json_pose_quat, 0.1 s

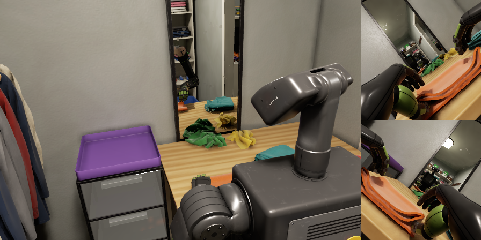R 518 -89 844, 67 25 -70, 66 24 72, 35, tips 15 22 124, 21 71 125, 4 72 125, -13 72 121, -27 74 109. L 522 75 844, 68 -24 -70, -65 24 -72, 34, tips 15 -22 124, 21 -71 125, 4 -72 125, -13 -72 122, -28 -74 109. Base. Camera -396 346 1580, 90 -17 -40, -22 -97 -6
{"right": {"position": [0.518, -0.089, 0.844], "rotation": [0.223, 0.529, 0.754, 0.319], "gripper": 0.035, "thumb": [0.015, 0.022, 0.124], "index": [0.021, 0.071, 0.125], "middle": [0.004, 0.072, 0.125], "ring": [-0.013, 0.072, 0.121], "little": [-0.027, 0.074, 0.109]}, "left": {"position": [0.522, 0.075, 0.844], "rotation": [0.225, -0.528, 0.754, -0.319], "gripper": 0.034, "thumb": [0.015, -0.022, 0.124], "index": [0.021, -0.071, 0.125], "middle": [0.004, -0.072, 0.125], "ring": [-0.013, -0.072, 0.122], "little": [-0.028, -0.074, 0.109]}, "base": [0.000, 0.000, 0.000]}

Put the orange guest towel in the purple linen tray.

{"right": {"position": [0.505, -0.093, 0.844], "rotation": [0.223, 0.529, 0.755, 0.318], "index": [0.021, 0.072, 0.125]}, "left": {"position": [0.508, 0.080, 0.845], "ring": [-0.013, -0.071, 0.121], "little": [-0.027, -0.074, 0.109]}}
